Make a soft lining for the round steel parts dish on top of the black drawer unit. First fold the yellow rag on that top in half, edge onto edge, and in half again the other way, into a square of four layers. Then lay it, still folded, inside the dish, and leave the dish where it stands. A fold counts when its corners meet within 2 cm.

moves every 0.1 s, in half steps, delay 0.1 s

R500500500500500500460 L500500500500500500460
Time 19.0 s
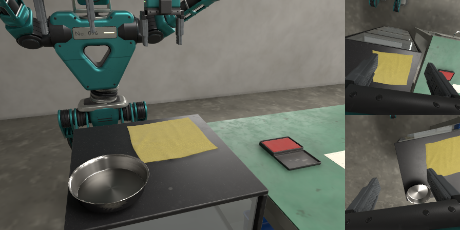C525 R441522410500600500596500528094e376481442 L494535451500600500596500528094e541493505

R512508492503510497460 L509506484500488504460
R533522480505528493460 L522518460500470509460
R555540465509548489460 L538530434502452516500
R570552454514564484462 L548538416501436522500e505524478
R577558449515574480500 L554544408502424525500e505526478
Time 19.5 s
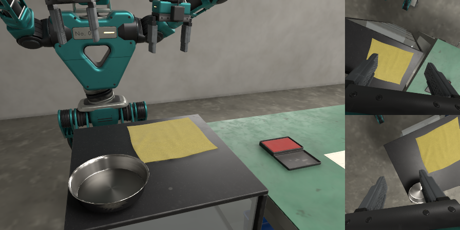C525 R452530403509599506599491494056e385487438 L501541437488599500580510559088e543497502

R579560450516578479500 L555546404501416527460e503528473
R574560452516580479500 L552546407501414527460e504530476
R568560454517582477500 L549546414501414527466e503530477
R561560455517582477500 L546546420501414527500e504528482
R557560460519582478500 L542544424499414526500e504526486
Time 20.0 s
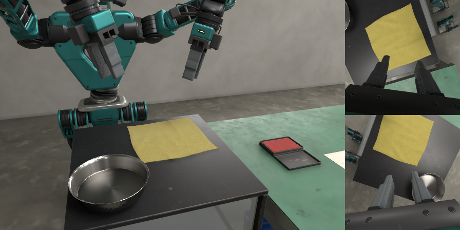C525 R471546390534594505564481425036e395499433 L515554413469594484509519598043e543505495

R551558463518582479500 L538544434499414526500e506524492
R544558465516584479500 L535542441501414529500e508524497
R537556470516584479500 L531542448501414529500e508518501
R529556473516582479500e498510495 L528542456501414529500e507510505
R523556477516582479500e497514492 L524542465501412529500e509514508
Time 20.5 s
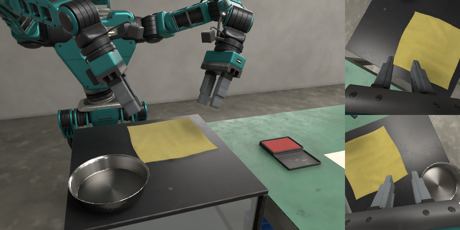C525 R483562381549586487488491401036e397504431 L525566398469586459431509572036e545510493

R517556481517582477500e501514494 L519542471501412527500e511520509
R512554488513564481500e504518495 L513540480501434522500e509520504
R508554492507536490500e508526492 L507540488499464513500
R504540495504516495500e507522494 L504530495500484504500
Re503510497 L501512498
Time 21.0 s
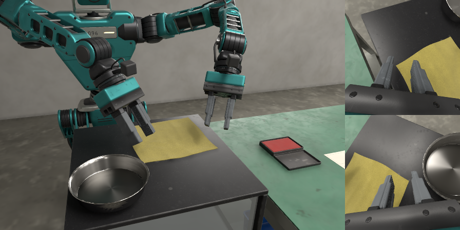C525 R486577378550582471443505418036e398510429 L528577393479582447404495529036e546515494

hold
R499500502
hold
R501510498 L500510500
R500524496 L501526498
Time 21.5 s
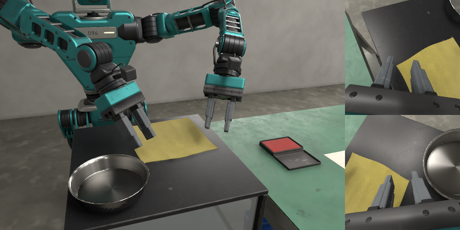C525 R486578378550582471443506418036e398510429 L528578393480582446404495529036e546515493

R499540497 L502540496
R501546498 L502546496
R501540498e505528493 L501540498
R501528498e501524494 L500528500
R498514499e498514495 L500514500
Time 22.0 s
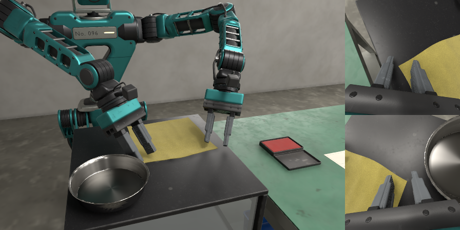C525 R486588377550582471443506418036e399517427 L529588392479582447404495529036e546520491

Re496504498
L500504500
hold
R500504500500500500490 L500504500500500500490
R501506503 L497506501
R504506506501500503480 L492508503502500501482
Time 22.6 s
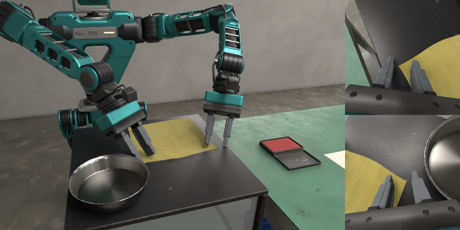C525 R486588377550581470443505418033e399517427 L529588392480582446404496528026e546520491

R508508512502500501500 L487508505
R511506516502500501476 L488508503502500501483
R510506513502500501500 L488508503
R508506512 L489508504
R505508509 L491508505
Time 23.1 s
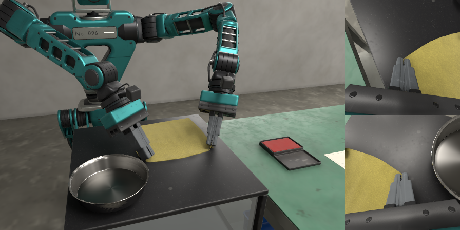C525 R488588380550582470443505418001e400516428 L525588393480582446404495528002e546518491

hold
R501500503500498500500 L499500502499502502500
R501488503497494497500 L499488502496506500500
R501476503492490494500 L499476502491510500500
R499468506489486491500 L498468504485514500500
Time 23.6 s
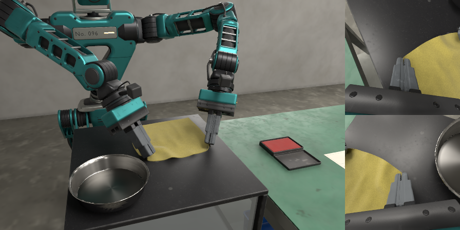C525 R488586381553579470446504416001e398514428 L525586393477580444406496532002e547519494

R498472505490484489500 L499474508484516502500
R498476505490484489500 L497478507486516502500
R498486505492490492500 L498484504488510501500
R499494502
hold
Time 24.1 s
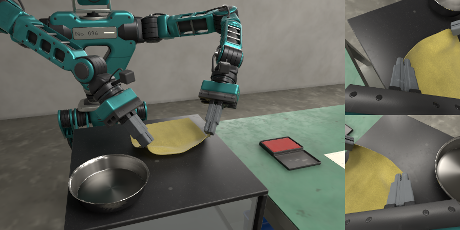C525 R488580382562573470456501410001e392511427 L524580395470573438409499542002e550521500

hold
R499498502498498499500 L500498500500502500500
R498488505493490495500 L498488505493510501500
R495478511489482491500 L497478512485518500500
R495474515486478487500 L493474516480522500500
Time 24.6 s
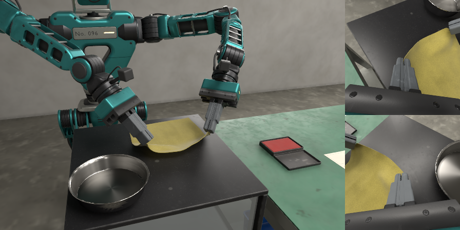C525 R487578383566569472462498407001e389511426 L524578396466569436413502549002e552523502

R494472519484476486500 L492474518478524501500
R493474521484474486500 L493474521478526501500
R492476523484472486500 L492474523478528499500
R491480525483472488500 L491478525481528498500
R491480525483474488500 L491480525481528498500
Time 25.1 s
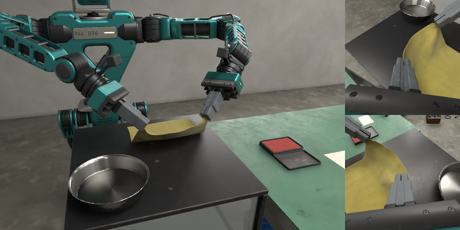C525 R485571389580556480485486402001e375517423 L522571402450556434427514567002e555530511

R491482525485474489500 L491482525481526498500
R490488522486478492500 L493486521483522499500
R494494513491486496500 L496494514490514498500
hold
hold
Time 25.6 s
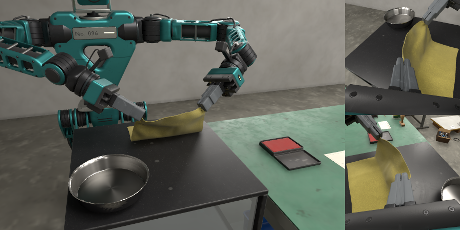C525 R484568394586550488500477403001e367526421 L520568407440549437439523576002e556533515

hold
hold
R496498509495492498500 L497498507494508499500
R492496518489482495500 L495494517488518497500
R489494526485474494500 L492494527485526495500
R489492530482470492500 L491494531481530494500
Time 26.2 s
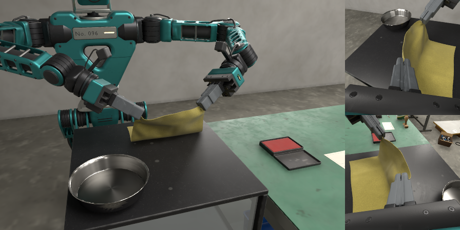C525 R482567396588547493508471405001e364533421 L519567409435547440446529579002e556535516

R488496532482470492500 L490496533481530494500
R488498532481470494500 L488498532481532494500
R488502532480468496500 L490502533482532492500
R488504532480468496500 L490504533482530490500
R489508530477470497500 L491506531482530490500
